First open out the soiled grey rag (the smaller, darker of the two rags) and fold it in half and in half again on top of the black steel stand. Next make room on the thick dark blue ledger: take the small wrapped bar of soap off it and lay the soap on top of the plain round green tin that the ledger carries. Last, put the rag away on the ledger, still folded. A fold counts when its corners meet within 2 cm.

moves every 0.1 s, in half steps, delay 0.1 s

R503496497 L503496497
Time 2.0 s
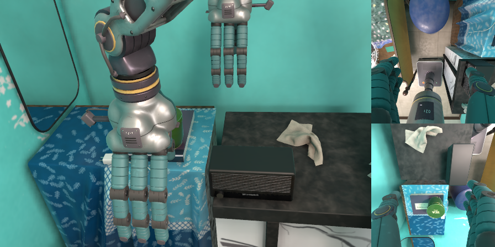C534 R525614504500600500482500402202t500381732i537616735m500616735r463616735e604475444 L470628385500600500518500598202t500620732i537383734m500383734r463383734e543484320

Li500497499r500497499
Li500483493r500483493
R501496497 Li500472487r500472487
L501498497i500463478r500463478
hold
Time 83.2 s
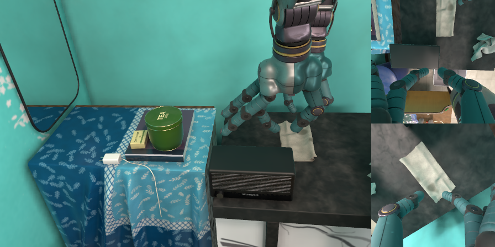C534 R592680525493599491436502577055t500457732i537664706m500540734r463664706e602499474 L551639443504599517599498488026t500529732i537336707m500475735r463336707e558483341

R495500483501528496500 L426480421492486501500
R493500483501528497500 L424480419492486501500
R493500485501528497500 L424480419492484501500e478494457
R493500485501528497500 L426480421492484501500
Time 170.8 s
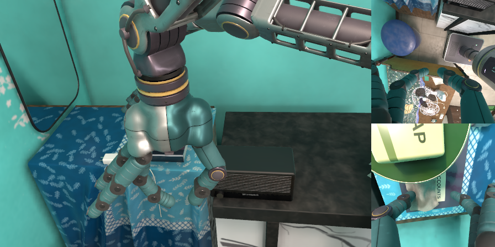C534 R462683546486599503403486519109t500430732i537661710m500567734r463664706e529558453 L484623372500600500600500500025t500528732i537336707m500474734r463336707e547478298

R521498493
R519500494t500498501
R513500496
hold
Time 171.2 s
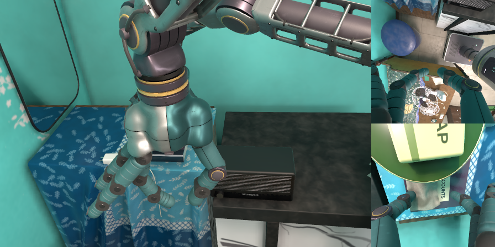C534 R465683545486599503403486519109t500430732i537661710m500567734r463664706e529556452 L484623372500600500600500500025t500528732i537336707m500474734r463336707e547478298

Rt500497500
Rt500497500
R501496497
R503476497
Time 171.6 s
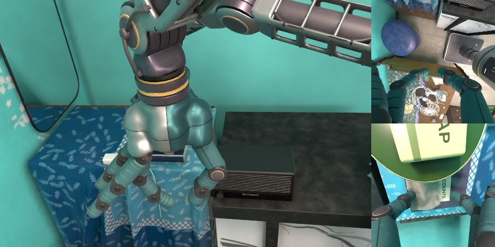C534 R465683545487599503403487519110t500430732i537661710m500567734r463664706e529556452 L484624372500600500600500500025t500528732i537336707m500474734r463336707e547478298

R507452496
R511430496t500499500
R519424500499500498500t500501500
R536436507498500486500
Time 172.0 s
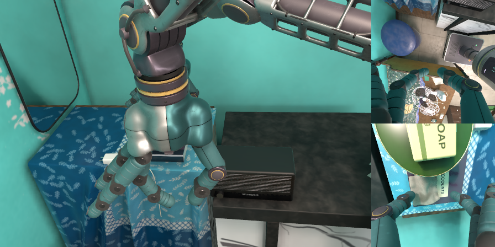C534 R467673545486599503403486519111t500428732i537661710m500567734r463664706e530549451 L484623372500600500600500500025t500528732i537336707m500474734r463336707e547478298

R550454513494500475500e505544523
R551472515494500475500
R540484512496500480500
R527490506496500489500
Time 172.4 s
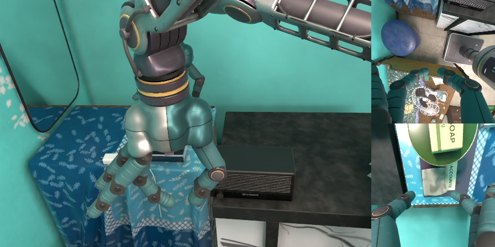C534 R477665549501600501402501519110t500429732i537661710m500567734r463664706e531551454 L483624372500600500600500500025t500528732i537336707m500474734r463336707e547478298

hold
R504496494499500498500
hold
Rm500501500
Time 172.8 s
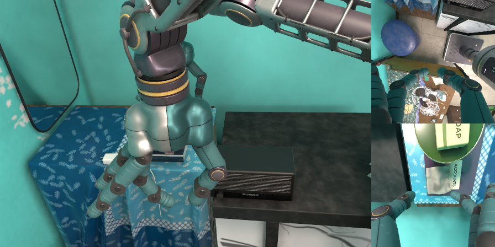C534 R478665548503600500402503519110t500429732i537661710m500567734r463664706e532553455 L484623372500600500600500500025t500528732i537336707m500474734r463336707e547478298

Rt500493502i500499501m500508502r500493506
Rt500480504i500483512m500516503r500480516
R503494497t500462502i500473518m500536502r500469521
Rt500462499i500464519m500535499r500462521
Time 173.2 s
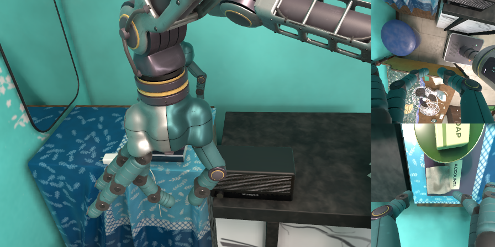C534 R478665549504600500402504519148t500410736i537642724m500586738r463646721e532553455 L484623372500600500600500500025t500528732i537336707m500474734r463336707e547478298

Rt500472496i500480509
Rt500485497m500516497r500483507
Rt500495498i500495500
Rt500496499r500497501
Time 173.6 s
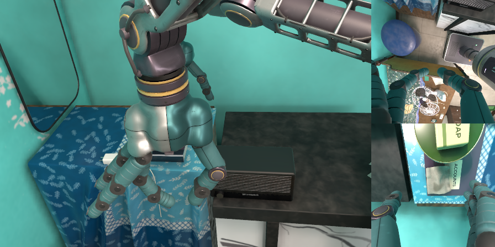C534 R478665549503600500402504519202t500383733i537620734m500615735r463618734e532553455 L484623372500600500600500500025t500528732i537336707m500474734r463336707e547478298

R507496496
R524500488
R546502479
R568504470501500502500
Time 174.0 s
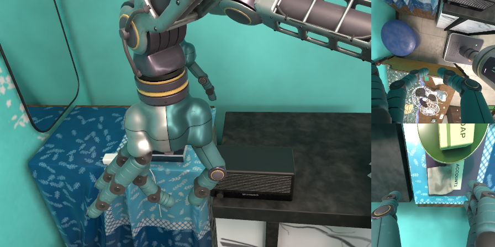C534 R482666547503600499402503519202t500380732i537616734m500617734r463617735e531548452 L484624372500600500600500500025t500528732i537336707m500474734r463336707e547478298

R579504466e496444461
R585506464e499452465
R579510466500500500500e500464475
R559522475
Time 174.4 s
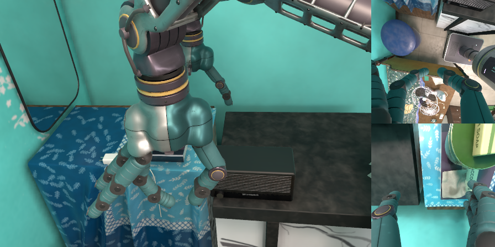C534 R497668541500600500402500519202t500380732i537616734m500617734r463617735e532537446 L484623372500600500600500500025t500528732i537336707m500474734r463336707e547478298

R537530486
R515538493
R505538496
R499530496
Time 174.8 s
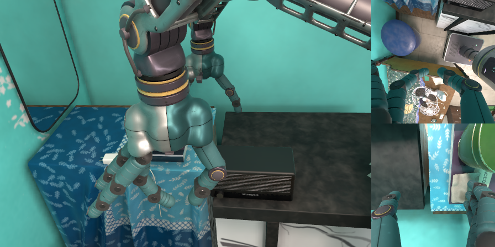C534 R503676539501600500402501519202t500380732i537616734m500617734r463617735e532534444 L484624372500600500600500500025t500528732i537336707m500474734r463336707e547478298

R499520498
R497516499
R497516497
R495518497
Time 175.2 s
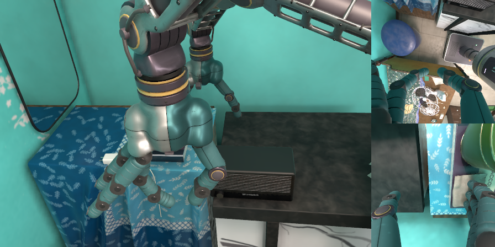C534 R502682539502600499402502519202t500380732i537616734m500617734r463617735e531540446 L484623372500600500600500500025t500528732i537336707m500474734r463336707e547478298

R496516499
R499508498
hold
R503498497
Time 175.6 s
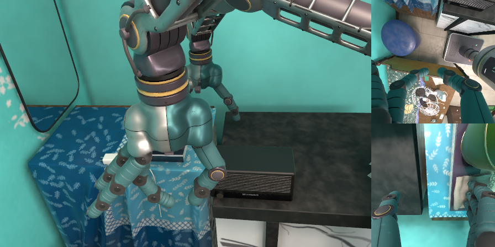C534 R501684539501600500402501519202t500380732i537617734m500617734r463617734e531541447 L484623372500600500600500500025t500528732i537336707m500474734r463336707e547478298

Ri500500501
R501498497501500497500
R501498497
R499500498m500499500
R496500499
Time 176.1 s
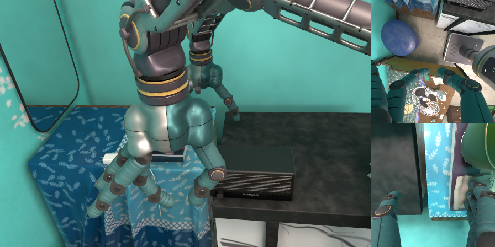C534 R501685539500600500402500519202t500380732i537617735m500617734r463617735e531541447 L484623372500600500600500500025t500528732i537336707m500474734r463336707e547478298

R489500499
R485500500
R480500502
R478502503
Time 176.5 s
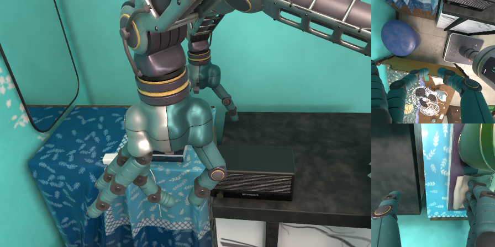C534 R499685540500600500402500519202t500380732i537617735m500616734r463617735e530543448 L484623372500600500600500500025t500528732i537336707m500474734r463336707e547478298

R476502504
R477502501i500499500
R479500500
R484502501m500500501
